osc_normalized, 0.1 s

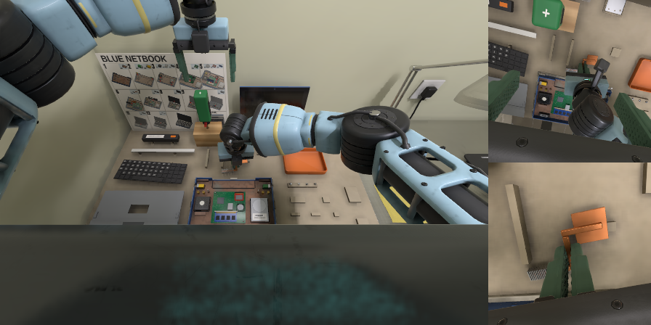R 513 29 841, 16 3 -99, 12 -99 -1, 6. L 579 90 1143, 0 0 -100, 0 -100 0, 110. Base. Head 0 54. Camera 106 0 1417, 58 0 -81, 0 -100 0

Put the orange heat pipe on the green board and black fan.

[-0.004, 0.003, 0.059, -0.001, 0.008, 0.001, 1.00, 0.000, 0.000, 0.000, 0.000, 0.000, 0.000, -1.00, 0.000, 0.000, 0.000, 0.000, 0.000]
